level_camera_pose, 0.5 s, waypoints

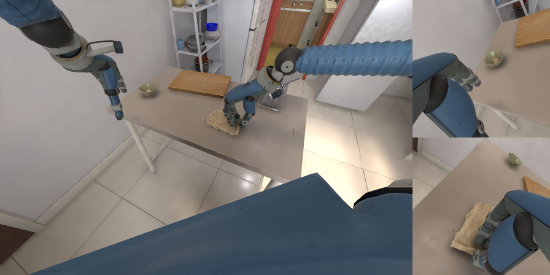R 151 492 536, 9 99 -5, -87 11 48, 13, tips 27 58 196, 37 95 199, 7 97 198, -22 95 194. L -347 357 521, 0 100 0, 32 0 -95, 154, tips 26 17 196, 37 -167 198, 7 -168 200, -22 -169 194. Camera 523, 0 75 67, 100 0 0
R538623384509599495413511548013t500500500i500500500m500500500r500500500 L413589380500600500532500405154t500500500i500500500m500500500r500500500

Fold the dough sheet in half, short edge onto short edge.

R537623384523596487416526547000t502520494i500489497m500494499r500496500
